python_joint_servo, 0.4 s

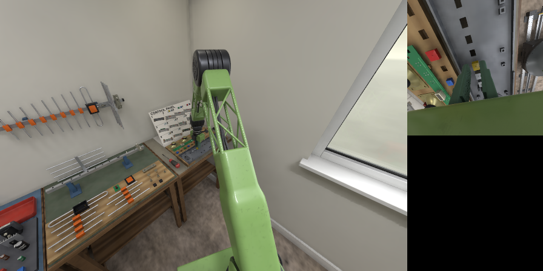R joints 1 42 105 -1 32 60, 843 -21 16, 0 -1 -100, -87 -49 0, 20. Torso joints 555. Base. Camera 24 170 701, 79 -23 -56, -28 -96 0
arm.servo_j([0.025, 0.737, 1.840, -0.010, 0.567, 1.046])
arm.gripper.move(0.020)
torso.move(0.555)
base.move(0.000, 0.000, 0.000)

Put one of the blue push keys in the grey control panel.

arm.servo_j([-0.018, 0.749, 1.763, 0.005, 0.629, 1.067])
